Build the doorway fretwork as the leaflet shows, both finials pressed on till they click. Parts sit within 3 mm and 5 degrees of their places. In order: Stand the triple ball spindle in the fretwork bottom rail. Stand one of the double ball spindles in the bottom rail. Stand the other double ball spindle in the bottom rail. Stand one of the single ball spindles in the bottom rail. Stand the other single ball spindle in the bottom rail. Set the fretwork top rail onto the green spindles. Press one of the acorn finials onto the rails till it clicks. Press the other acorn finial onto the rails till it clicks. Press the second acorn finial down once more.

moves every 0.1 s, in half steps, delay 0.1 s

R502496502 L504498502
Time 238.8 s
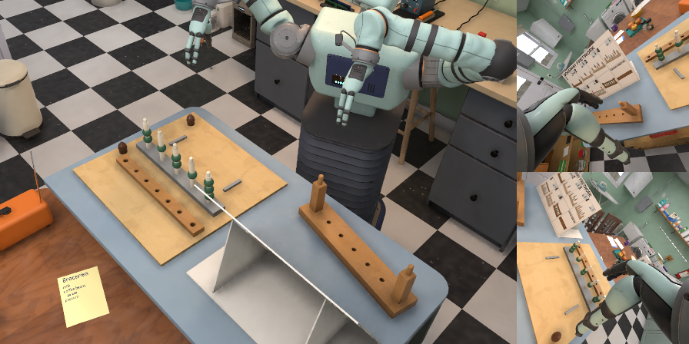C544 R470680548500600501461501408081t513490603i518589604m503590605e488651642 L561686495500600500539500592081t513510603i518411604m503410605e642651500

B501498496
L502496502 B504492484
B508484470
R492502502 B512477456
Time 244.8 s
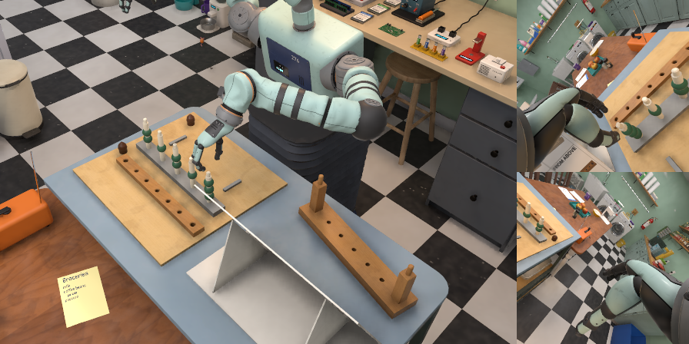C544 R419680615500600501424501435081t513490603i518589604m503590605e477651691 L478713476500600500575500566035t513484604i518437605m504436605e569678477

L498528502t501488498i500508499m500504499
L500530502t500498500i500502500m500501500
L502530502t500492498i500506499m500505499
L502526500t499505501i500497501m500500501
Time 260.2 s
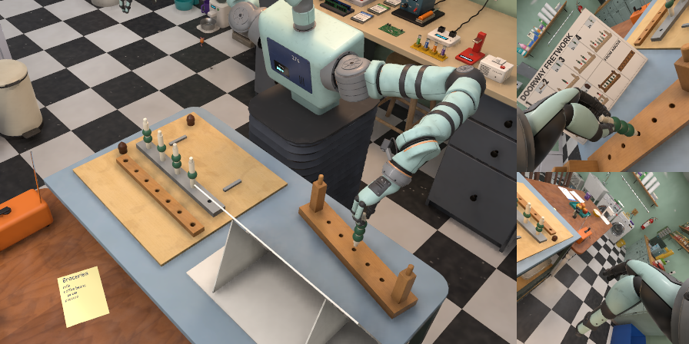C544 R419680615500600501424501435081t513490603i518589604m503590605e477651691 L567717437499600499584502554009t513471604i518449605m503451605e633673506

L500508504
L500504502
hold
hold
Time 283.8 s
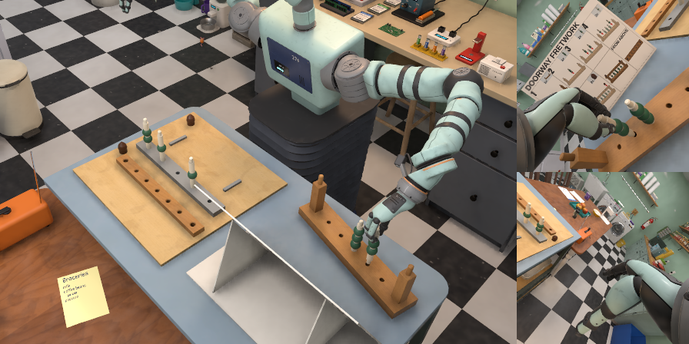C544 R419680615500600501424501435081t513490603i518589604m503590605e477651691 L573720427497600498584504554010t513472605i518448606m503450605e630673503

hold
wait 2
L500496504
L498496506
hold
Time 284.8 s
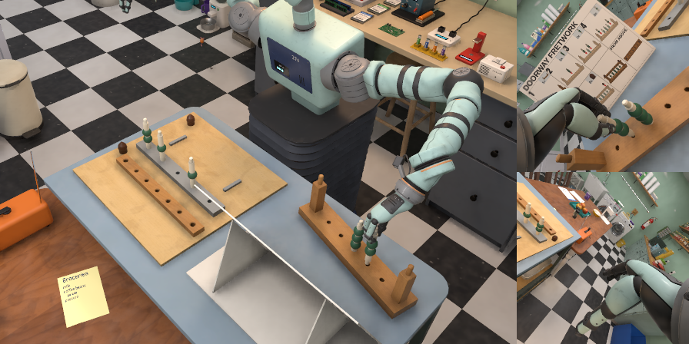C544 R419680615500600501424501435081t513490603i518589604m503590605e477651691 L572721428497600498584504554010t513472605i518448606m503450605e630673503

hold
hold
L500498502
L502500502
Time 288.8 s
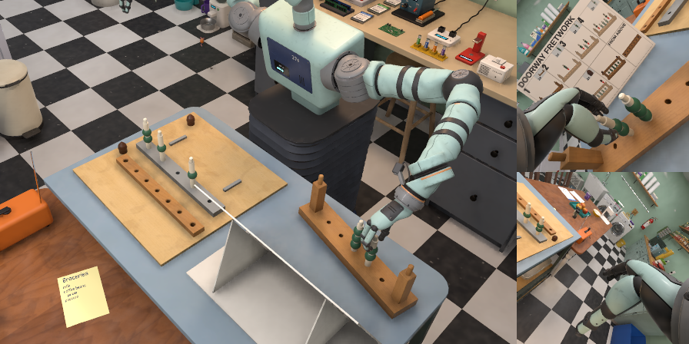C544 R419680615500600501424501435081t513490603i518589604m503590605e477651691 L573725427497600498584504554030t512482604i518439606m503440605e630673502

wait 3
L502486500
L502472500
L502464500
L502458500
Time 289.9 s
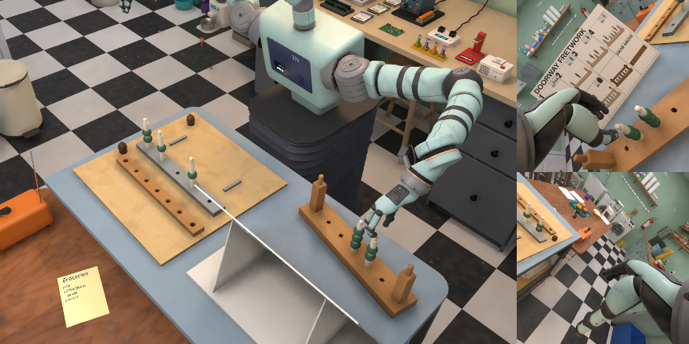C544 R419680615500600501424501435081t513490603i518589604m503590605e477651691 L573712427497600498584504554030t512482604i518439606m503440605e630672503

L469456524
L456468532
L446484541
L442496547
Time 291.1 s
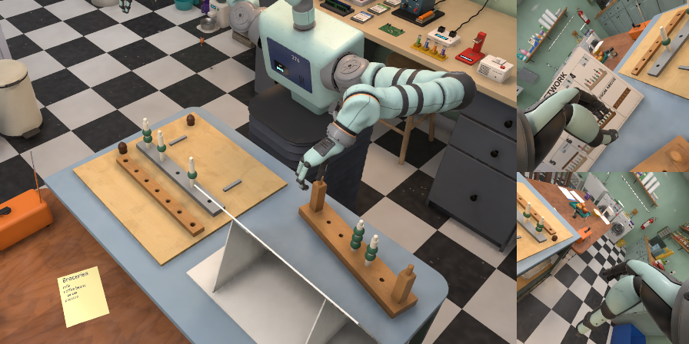C544 R419680615500600501424501435081t513490603i518589604m503590605e477651691 L535704454499600498584502555030t512482604i518439606m503440605e624671497

L423494554
L421494554
L423496556502500500500e430514456
L425498558e426508462
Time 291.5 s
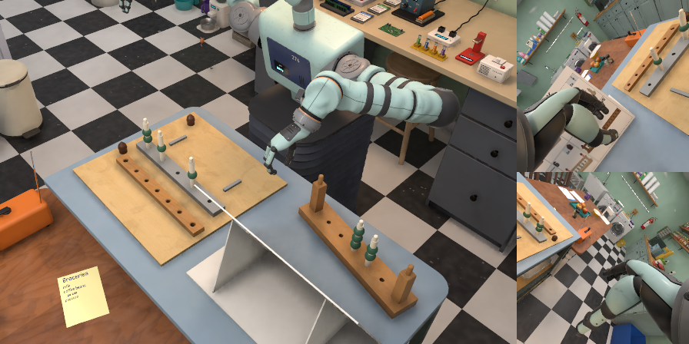C544 R419680615500600501424501435081t513490603i518589604m503590605e477651691 L518704466499600499584502555030t512482604i518439606m503440605e612676487

L423498558e420510464
L423498558e408514467
L423496556e407508475
L423498554
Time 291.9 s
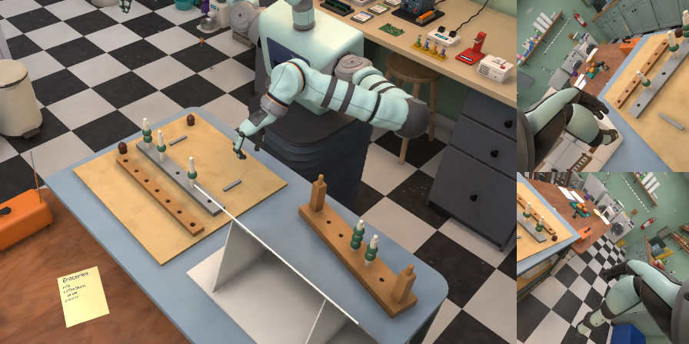C544 R419680615500600501424501435081t513490603i518589604m503590605e477651691 L500704478499600499584501555030t512482604i518439606m503440605e594678479

L421496556
L423496556500502500500
L425498558
L425500560
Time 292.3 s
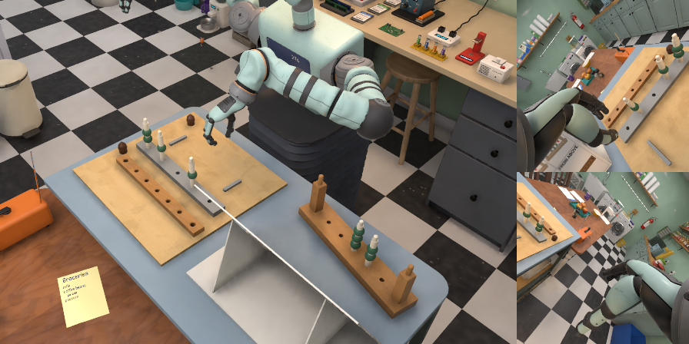C544 R419680615500600501424501435081t513490603i518589604m503590605e477651691 L482704490500600499584500554030t512482604i518439606m503440605e573678477

L429500554
L432500548
L432500548
L434500549502500502500
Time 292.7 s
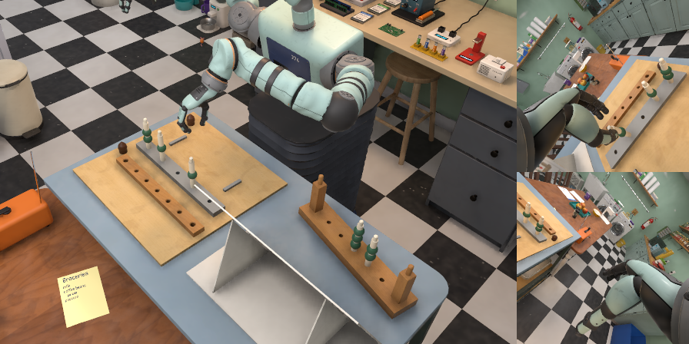C544 R419680615500600501424501435081t513490603i518589604m503590605e477651691 L466704502500600499584500554030t512482604i518439606m503440605e553676481

L437498551
L436494549
L440496545
L442500541
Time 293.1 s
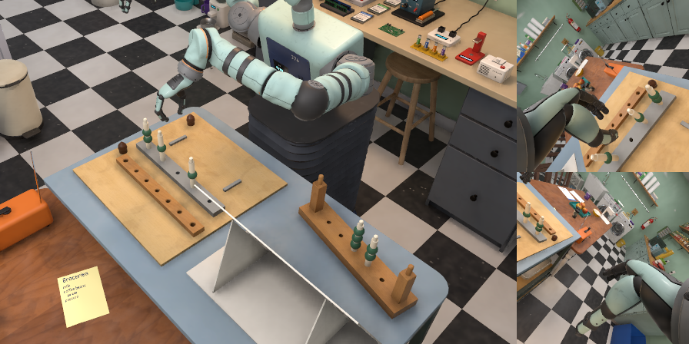C544 R419680615500600501424501435081t513490603i518589604m503590605e477651691 L451704514500600500584500554030t512482604i518439606m503440605e537675490

L444500539
L448498539500500502500
L454500534
L459504528
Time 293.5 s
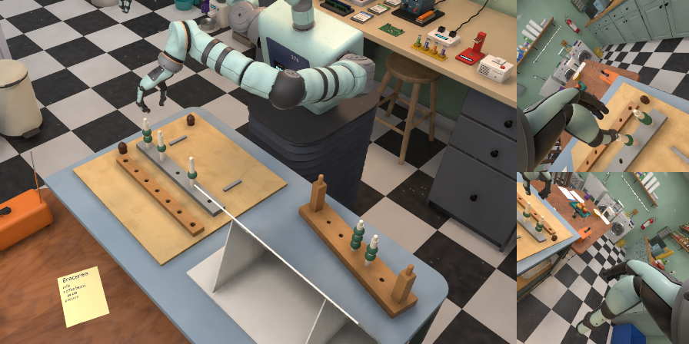C544 R419680615500600501424501435081t513490603i518589604m503590605e477651691 L438705523500600500584500554030t512482604i518439606m503440605e524675500

L469516522
L479528517
L490532509500500500500
L500532500
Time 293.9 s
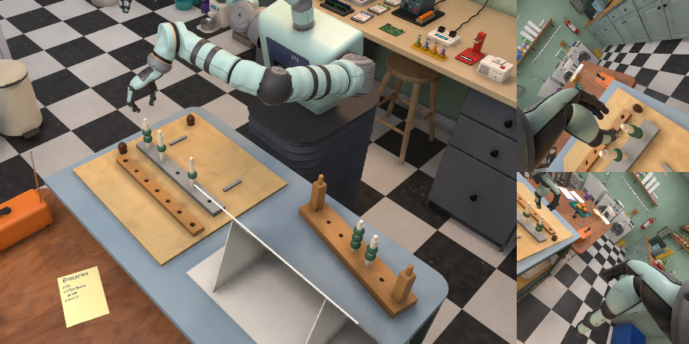C544 R419680615500600501424501435081t513490603i518589604m503590605e477651691 L431710528500600500584500554030t512482604i518439606m503440605e518677507

L504530496
L504524496
L504512500
hold
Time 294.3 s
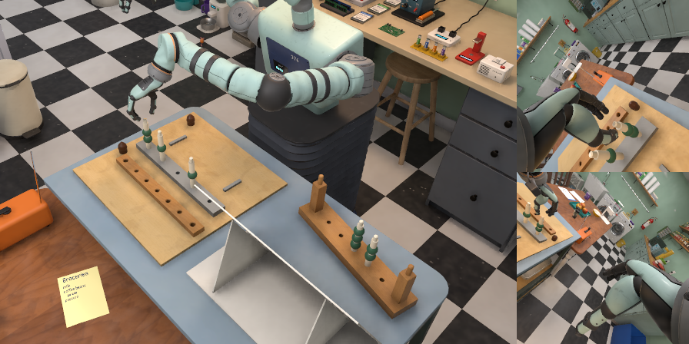C544 R419680615500600501424501435081t513490603i518589604m503590605e477651691 L431716527500600500584500554030t512482604i518439606m503440605e517681506

hold
hold
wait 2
L506496496
hold
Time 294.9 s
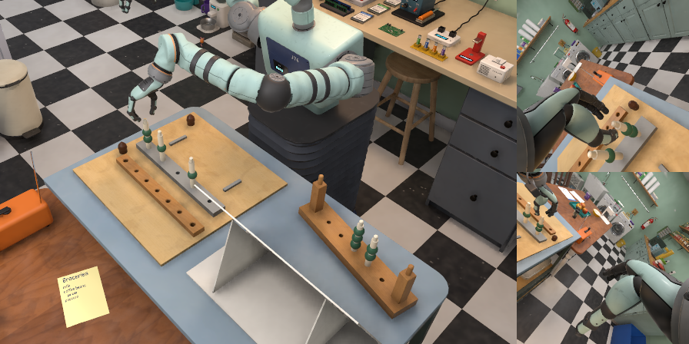C544 R419680615500600501424501435081t513490603i518589604m503590605e477651691 L431716527500600500584500554030t512482604i518439606m503440605e517681506

hold
hold
L502504502t501499500i500502499m500501500
L502512504t501496500i500505499
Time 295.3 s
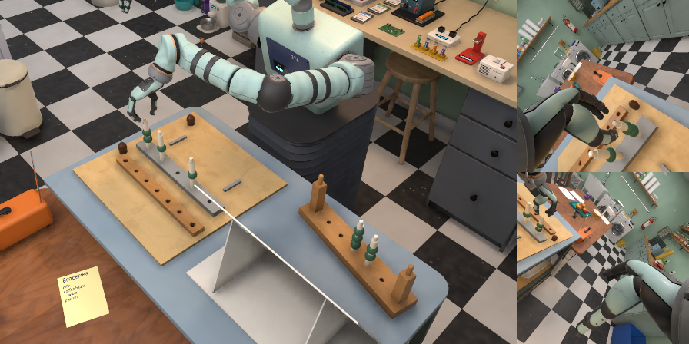C544 R419680615500600501424501435081t513490603i518589604m503590605e477651691 L431716527500600500584500554030t512482604i518439606m503440605e517681506

L502518506t500499501i500503500
L502520506t500499500i500501500
L502520504t500495499i500503500m500503500
L502520502t500499500i499500500m500499500
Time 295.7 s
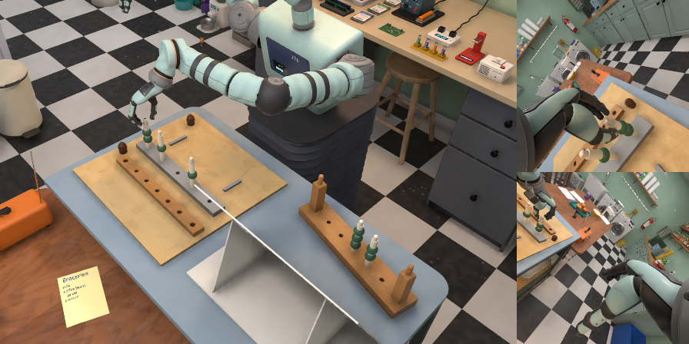C544 R419680615500600501424501435081t513490603i518589604m503590605e477651691 L431721528500600500584500555025t513479604i518443605m503441605e517684506

L502516500t500496500i500502500m500501500
L502510498t500501500i500499500m500501500
Lt500501500
hold
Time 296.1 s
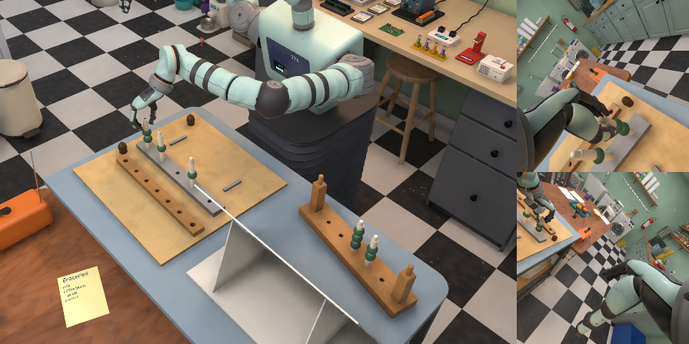C544 R419680615500600501424501435081t513490603i518589604m503590605e477651691 L431725528500600500584500554021t513477604i518444605m503442605e517686505

hold
L504498500
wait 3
Lt500496500i500504500m500504500
hold
Li500505500m500504500
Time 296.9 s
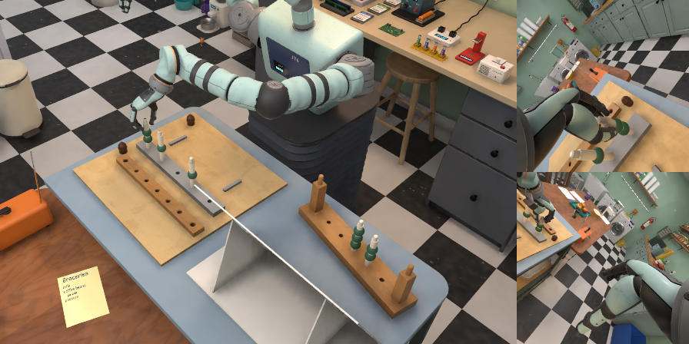C544 R419680615500600501424501435081t513490603i518589604m503590605e477651691 L431725528500600500584500554019t513476604i518445605m503445605e517686505

Lt500497500m500504500
Lm500501500
Lt500500501i500501500m500501500
Lt500499500i500502500
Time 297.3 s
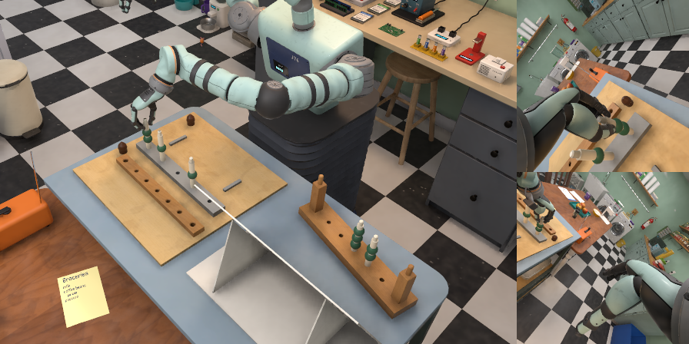C544 R419680615500600501424501435081t513490603i518589604m503590605e477651691 L431725528500600500584500554012t513473604i518448605m503448605e517686505

Lt500495499i500504499m500502500
hold
Lt500496499m500502500
hold
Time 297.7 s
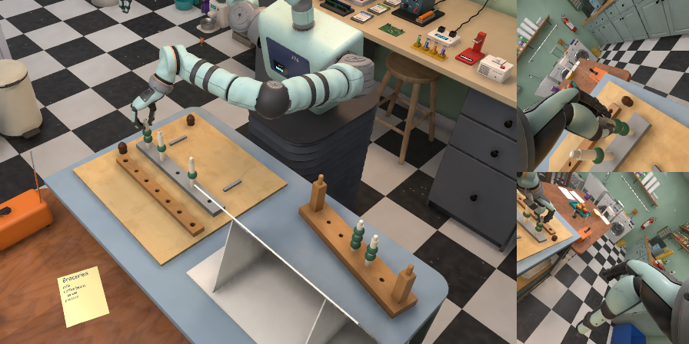C544 R419680615500600501424501435081t513490603i518589604m503590605e477651691 L431725528500600500584500554010t513472604i518450605m503449605e517686505

hold
L506488498m500502499
L506478498t500498499
L504470500
L502464502t500498500i500501500m500501500
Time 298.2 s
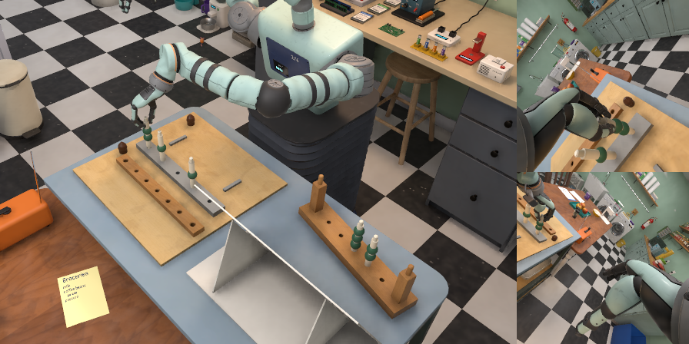C544 R419680615500600501424501435081t513490603i518589604m503590605e477651691 L431723528500600500584500554010t513472604i518450605m503450605e517685505

L504460502t501497500i500502500
L506458502t501496499
L504454502i499503499m500502499
L502452500t500497499
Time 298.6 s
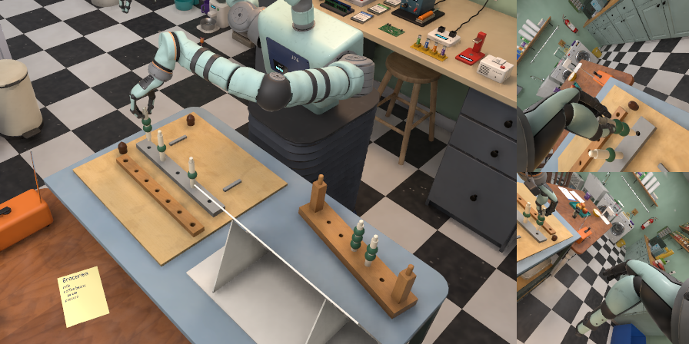C544 R419680615500600501424501435081t513490603i518589604m503590605e477651691 L431714528500600500584500554009t513472604i518450605m503450605e517681506

L502448500i500502499
L504444500t500498500i500501500
L504440500
L504438498t500498500m500501500
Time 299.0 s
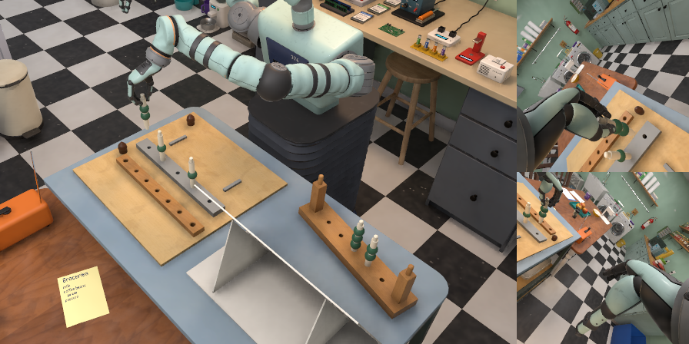C544 R419680615500600501424501435081t513490603i518589604m503590605e477651691 L431703528501600500584499554010t513473605i518450605m503450605e517675508

L512436495
L524440491
L541456480
L557472473t500499500
